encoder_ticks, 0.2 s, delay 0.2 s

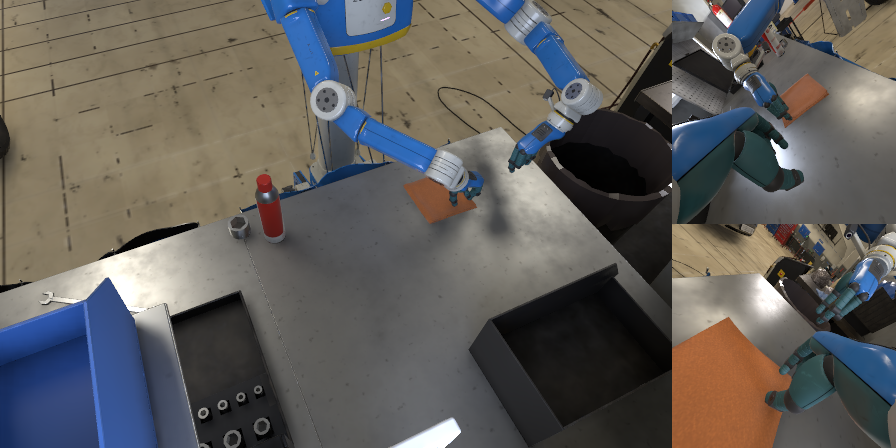R joints 54 11 -39 48 77 -66 -65, 623 51 18, 1 4 -100, 1 100 4, 18, tips 16 23 125, 15 70 125, 6 43 74. L joints 46 44 -36 67 93 -76 -68, 625 219 84, 0 0 -100, -12 99 0, 24, tips 15 -20 125, 15 -74 125, 6 -44 74. Torso joints 721. Base. Camera 1188 -585 999, -53 24 -82, 41 91 -1
2660,2170,1603,2593,2918,1298,1311,18,16,23,125,15,70,125,6,43,74,2570,2551,1643,2811,3104,1184,1278,24,15,-20,125,15,-74,125,6,-44,74,721,0,0,2048

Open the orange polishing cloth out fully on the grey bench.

2647,2179,1612,2605,2926,1299,1299,0,16,42,120,17,54,121,6,43,71,2570,2551,1643,2812,3104,1184,1278,24,15,-19,125,15,-74,125,6,-44,74,721,0,0,2048
